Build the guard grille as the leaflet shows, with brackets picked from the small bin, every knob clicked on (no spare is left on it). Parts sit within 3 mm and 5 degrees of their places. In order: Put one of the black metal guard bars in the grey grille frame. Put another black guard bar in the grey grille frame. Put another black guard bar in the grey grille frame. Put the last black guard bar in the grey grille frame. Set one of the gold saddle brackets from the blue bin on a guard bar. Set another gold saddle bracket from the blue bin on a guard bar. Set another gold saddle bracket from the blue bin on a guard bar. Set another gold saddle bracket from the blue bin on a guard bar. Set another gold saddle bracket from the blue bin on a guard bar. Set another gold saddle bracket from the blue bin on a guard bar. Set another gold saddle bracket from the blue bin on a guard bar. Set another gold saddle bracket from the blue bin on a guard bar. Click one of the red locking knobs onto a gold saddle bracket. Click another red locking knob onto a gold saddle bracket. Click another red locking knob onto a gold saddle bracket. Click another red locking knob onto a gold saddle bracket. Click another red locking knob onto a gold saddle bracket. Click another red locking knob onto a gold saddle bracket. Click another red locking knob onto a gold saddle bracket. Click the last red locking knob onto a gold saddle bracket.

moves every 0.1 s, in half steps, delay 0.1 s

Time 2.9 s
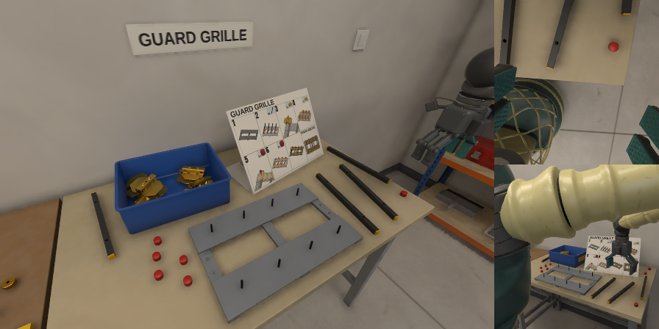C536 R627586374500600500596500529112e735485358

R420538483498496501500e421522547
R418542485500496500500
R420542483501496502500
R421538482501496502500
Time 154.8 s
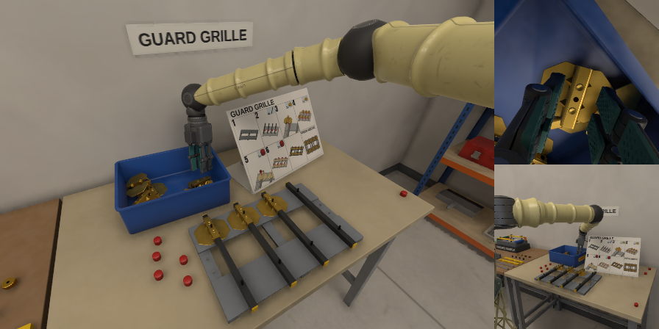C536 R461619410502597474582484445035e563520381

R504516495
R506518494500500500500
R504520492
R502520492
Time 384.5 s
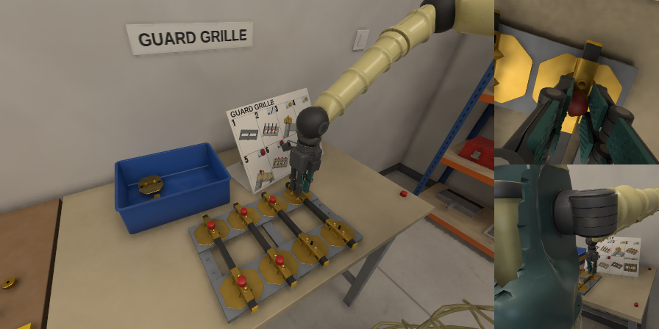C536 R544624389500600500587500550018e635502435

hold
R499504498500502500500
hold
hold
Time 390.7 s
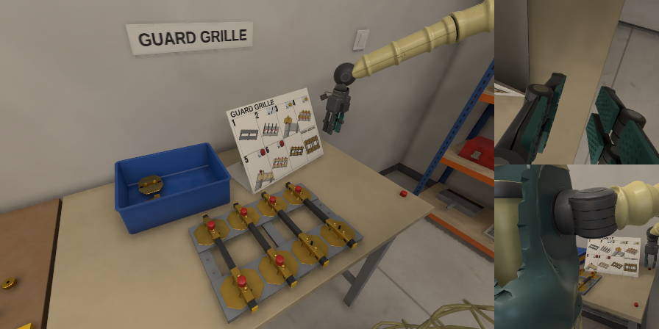C536 R595614482500600499589500545034e690497437

R466506565
R469504561
R472506552
R475508543
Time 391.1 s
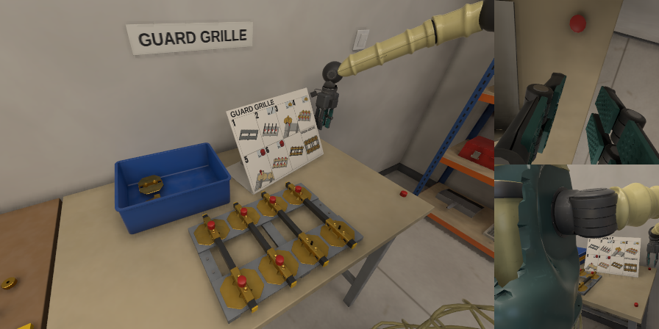C536 R588616496500600499589501545034e679501439

R478510531
R481514522
R481518515
R482518512
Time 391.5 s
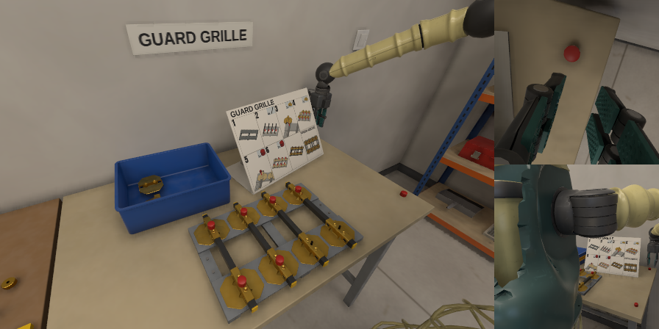C536 R584619501500600500589500545034e671505439

R482516512
R483514514
R483514511
R483514511
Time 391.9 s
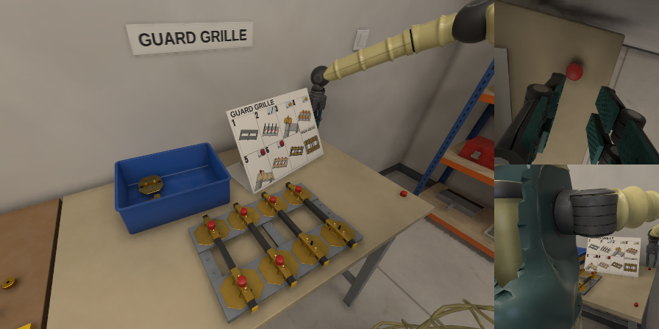C536 R581623504500600500589500545034e666509440

R485512510
R488510508
R493506504
R494502502
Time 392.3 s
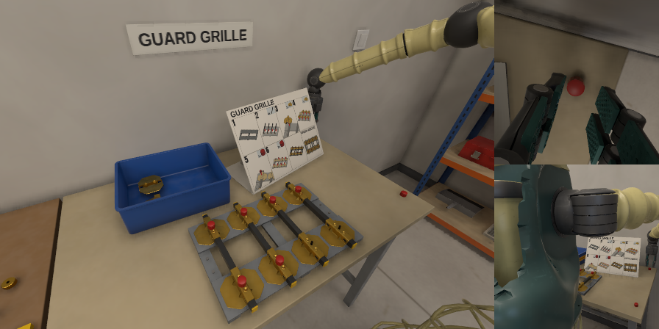C536 R578625506500600500589500545034e662512439

hold
hold
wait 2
R500500500
R498504501
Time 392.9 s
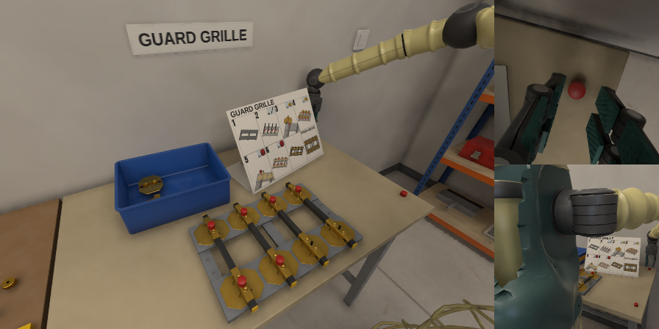C536 R578625506500600500589500545034e661512439

R498506501
R497506502
R497508502
R498510501
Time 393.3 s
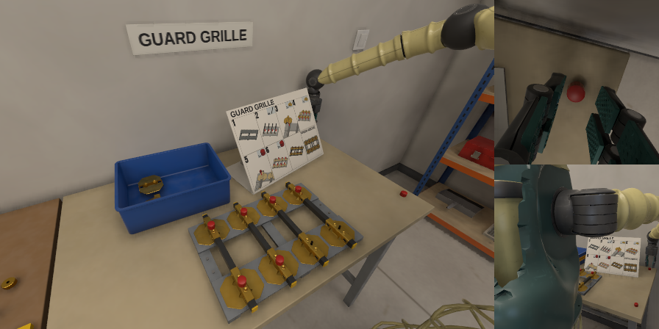C536 R577627506500600500589500545034e660513439

R498510501
R498510501
R497510499
R499510498
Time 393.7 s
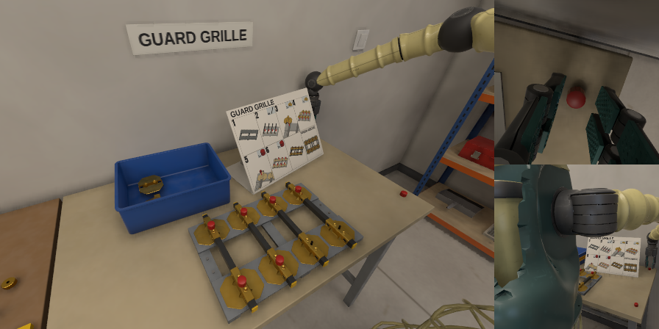C536 R577629507500600500589500545034e659515439

R499510498500502500503
R500512500
R500512500500500500497
R499510498
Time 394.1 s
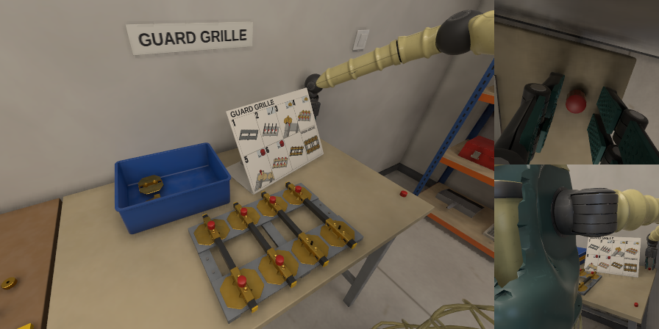C536 R577632507500600500590500544036e658517439

R499506498
R499504498
hold
hold
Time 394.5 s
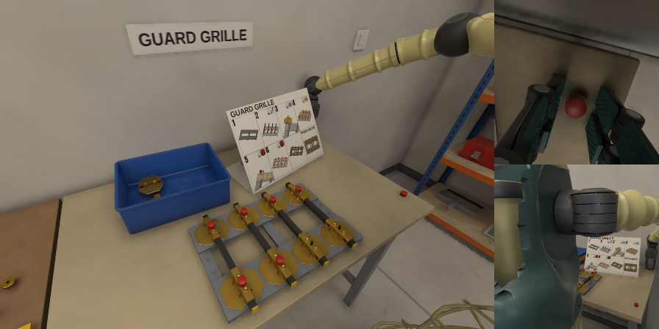C536 R577633507500600500590500544033e658518439

hold
R500498500500500500468
hold
hold
hold
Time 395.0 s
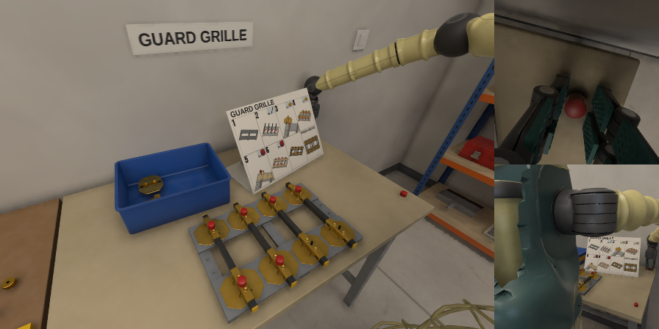C536 R577633507500600500590501544017e658518439

hold
hold
R501494497
R503488498
R508478497
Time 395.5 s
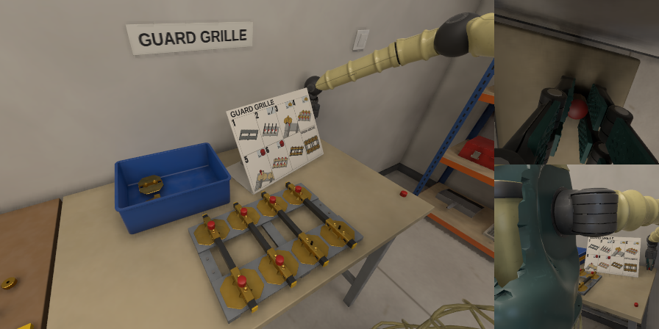C536 R577633507500600500590500544016e658517439

R513472494
R518462488
R524454482
R528452470500498500500
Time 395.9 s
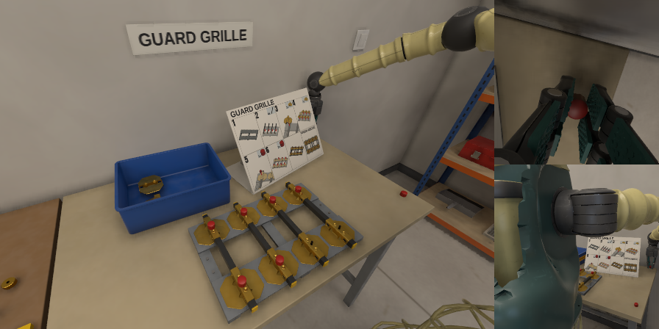C536 R580626505500600500590500544016e666510440

R532452457500494500500
R538458441499494498500
R543466431499494498500
R543476424
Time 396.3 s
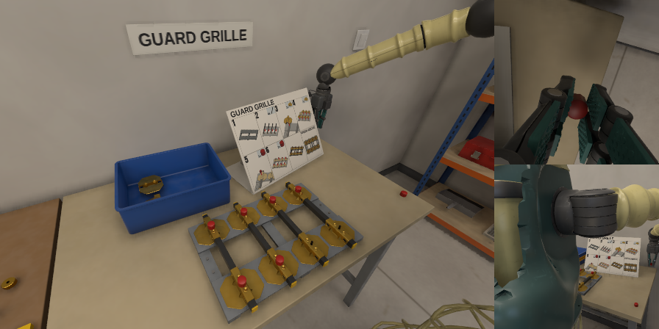C536 R589616493500600501588500548016e681501439

R540482419497498499500
R537488418497498499500
R534492418
R537494414
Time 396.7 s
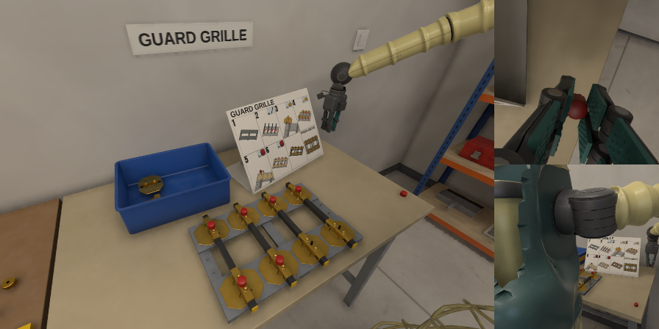C536 R597613478499600501587500549016e695496436

R536494409
R532494410e552496485
R529496409
R525494414
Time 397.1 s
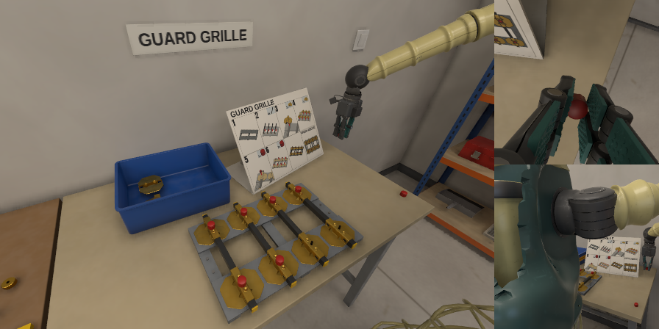C536 R604612459499600501587500549016e706494432

R521490415
R506492417
R489496421
R470500422e475500509
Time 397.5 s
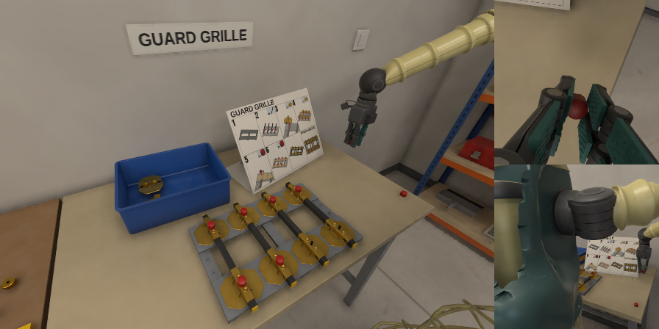C536 R607610441499600501587500549016e710492431

R458500422
R452498419
R449498419
R449498419e438500515
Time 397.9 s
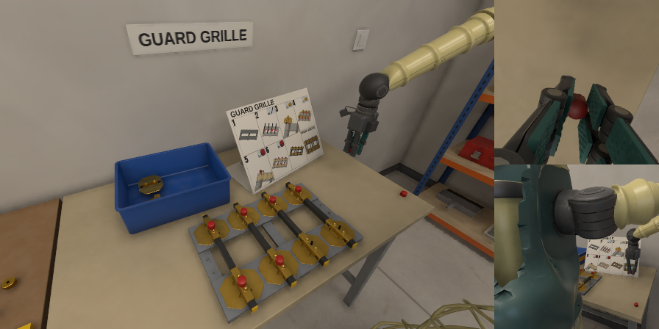C536 R596610421500600501587500549016e699491434

R448500421
R446500425
R444498426
R447498427e426504511
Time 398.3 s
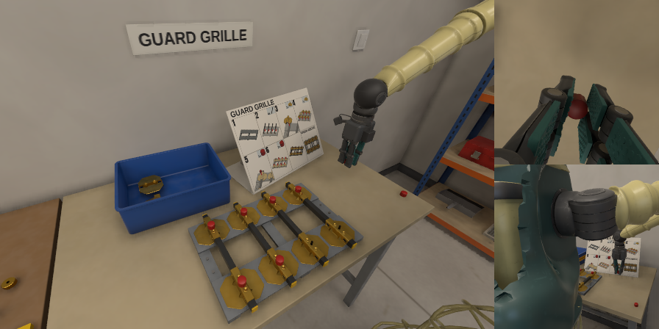C536 R585610405500600500587500549016e683491437

R450496428
R452498426
R449498426
R449494423e418508499
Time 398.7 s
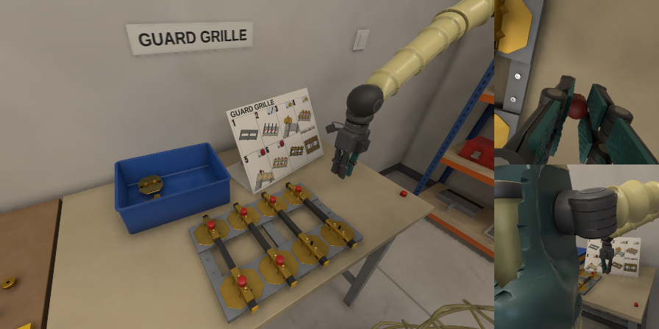C536 R576610391500600500587500549016e665491438

R452492419
R454496420
R456500422
R454500423e416514488
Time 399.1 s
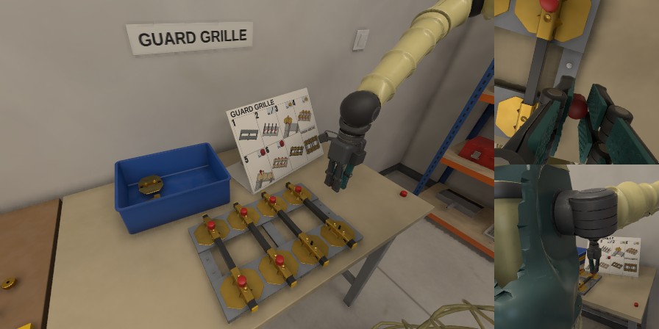C536 R565609374500600501587500549016e646492437

R454498423
R452496424
R453498425e415514477
R455500431
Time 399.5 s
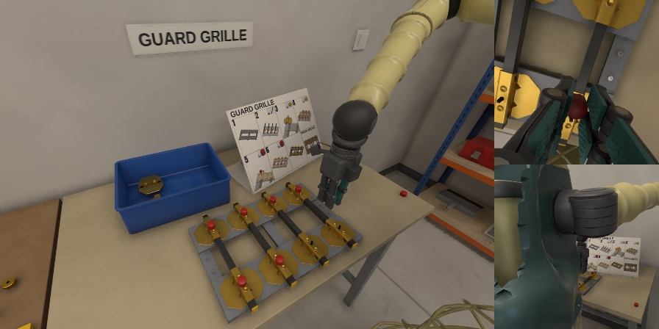C536 R555609357500600500587500549016e626495432

R459504438
R469508449
R478510459
R482512469e472520490
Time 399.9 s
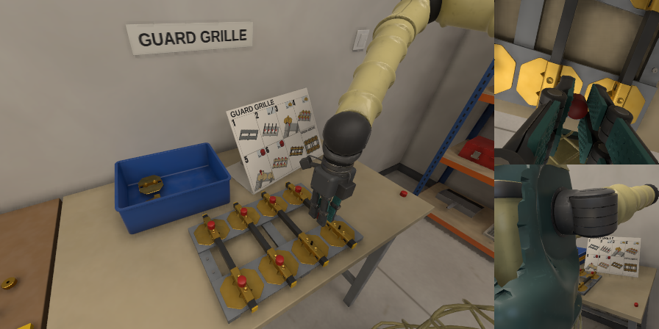C536 R547610345500600500587500549016e613498427

R485512474
R490510478
R492508481
R494506487
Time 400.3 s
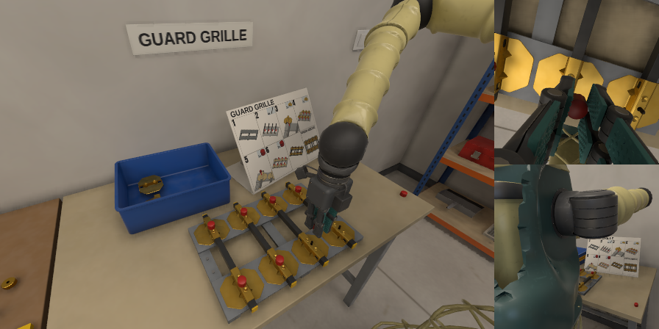C536 R544612339500600500587500549016e608501425

R494504494
hold
hold
hold
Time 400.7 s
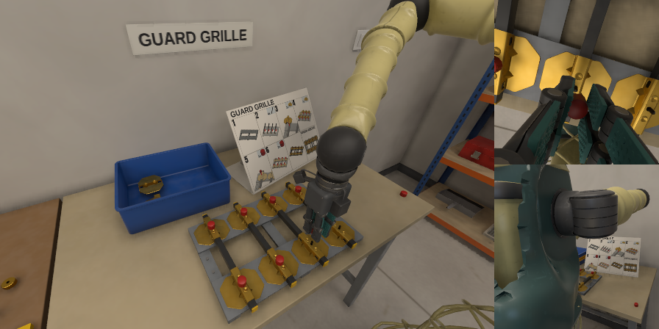C536 R543613338500600500587500549016e607501425

R502502499
R502504499
R500508500
R497510499
R499514498
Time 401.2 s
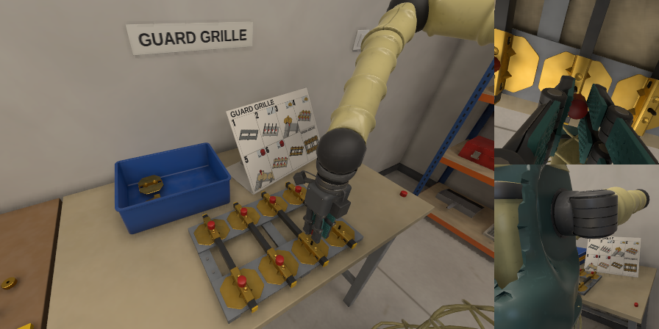C536 R543615338500600500587500549016e606502425

R499516498
R499514498
R500512500
R502510499
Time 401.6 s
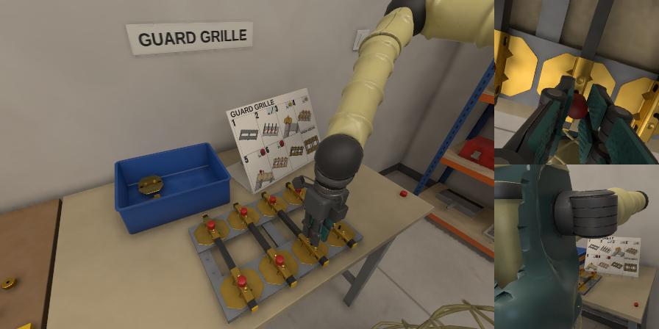C536 R543618338500600500587500549016e605504424

R502508499
R499508498
R499506498
R500506500
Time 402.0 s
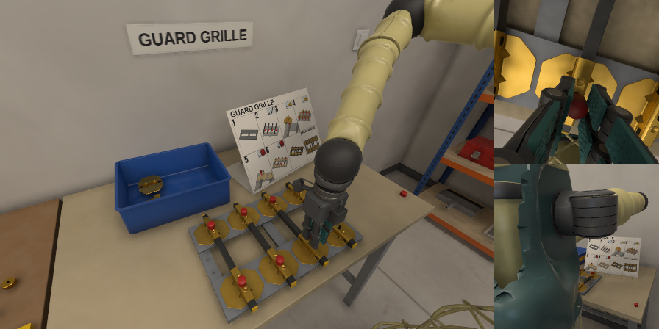C536 R543620338500600500587500549016e605506424

R500506500
hold
R500502500
hold
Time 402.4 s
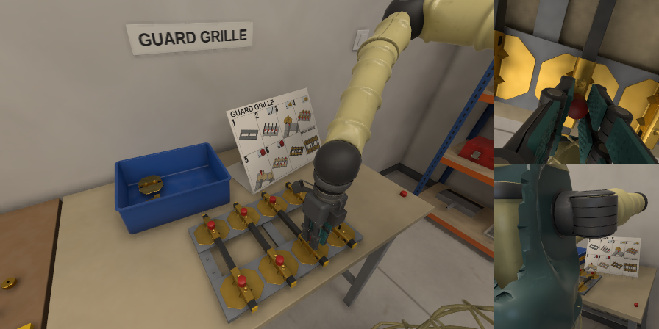C536 R543621338500600500587500549016e605506424

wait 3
R499500498
R499502498
R500504500
R501506502
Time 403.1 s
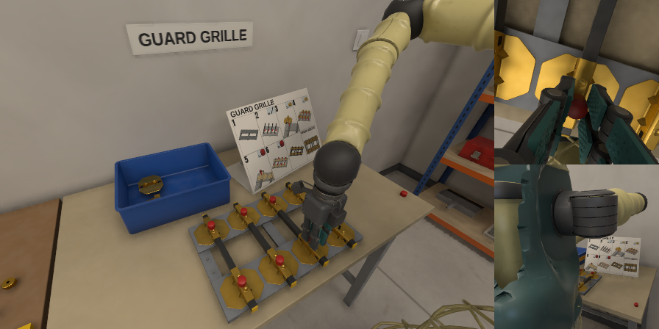C536 R543621338500600500587500549016e605507424

R500506500
R498506501
R498508501
R500508500
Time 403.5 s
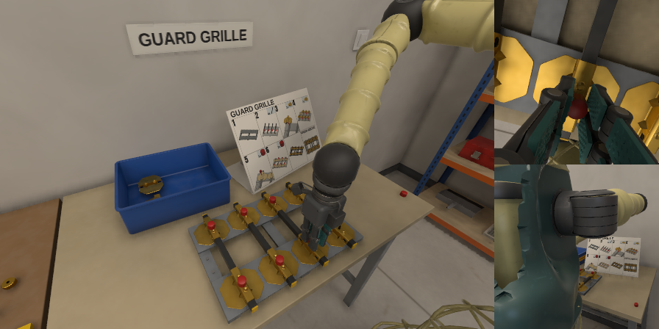C536 R543623338500600500587500549016e604508424

R500506500
R500506500e501512502
R499508498
R499506498
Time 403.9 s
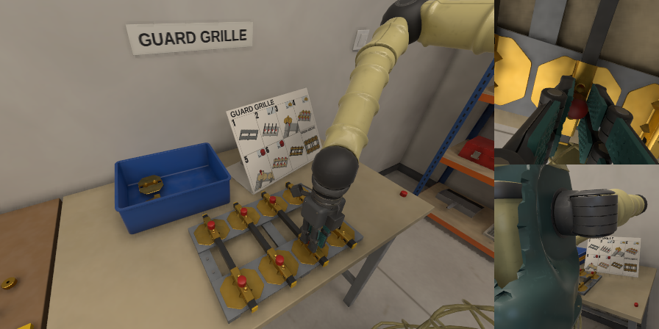C536 R543624338500600500587500549016e605509424

R499506498
hold
R499506498
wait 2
R502504499
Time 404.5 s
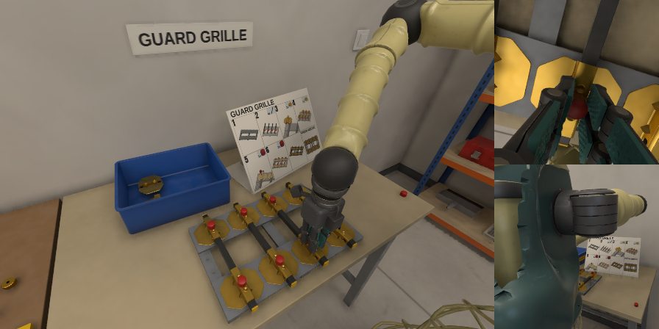C536 R543624338500600501587500549016e604509424

hold
R501500497
R501498497
hold
R501496497
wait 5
R500500500500500500500
hold
hold
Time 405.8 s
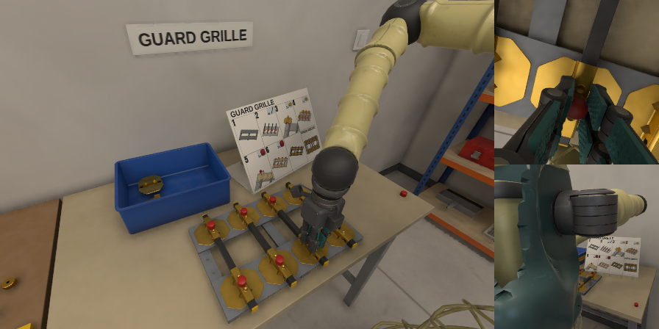C536 R543624338500600501587500549016e604509424

hold
R500500500500500500516
hold
hold
hold
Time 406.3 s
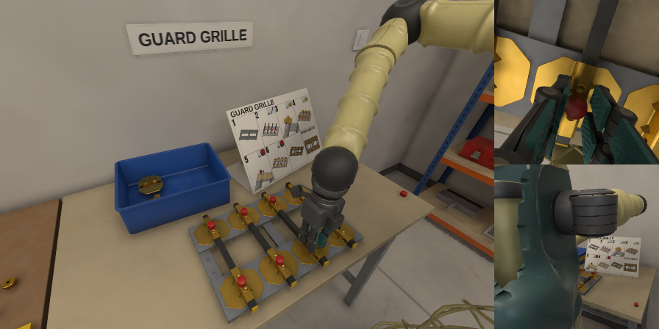C536 R543624338500600501587500549033e604509424

hold
hold
R501490497
R501480497
R502468499498500501500
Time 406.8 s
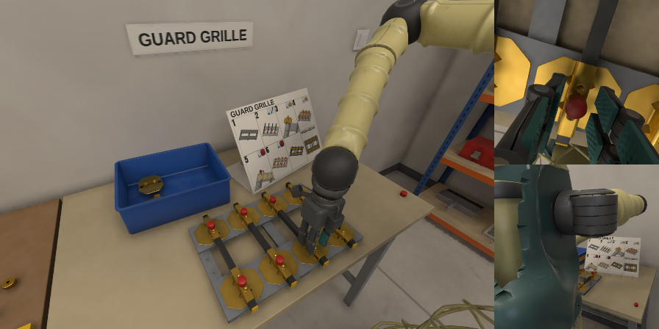C536 R543622338500600501587500549032e604508424

R509462503498500501504
R532462515
R554464527e558470526
R566470538
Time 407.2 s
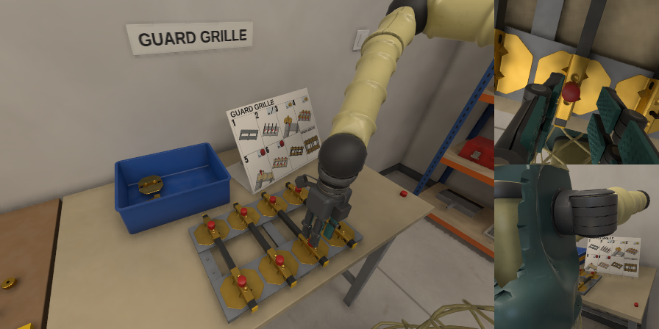C536 R549614341499600500587501549036e612501427

R572480541
R574490543e582484527
R569496543
R572500544501500497503e585492523
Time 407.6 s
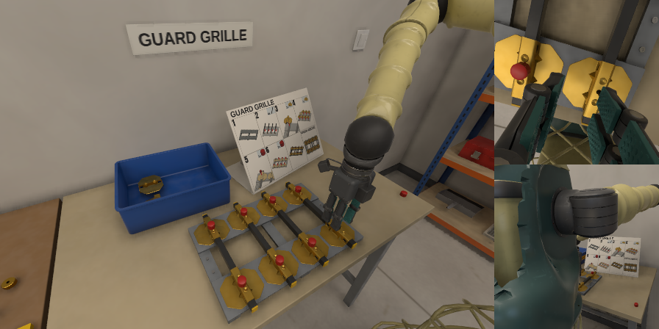C536 R563611349499600500587501549036e631497434

R575498544
R576500546
R573500545500500500497e601490515
R572502544
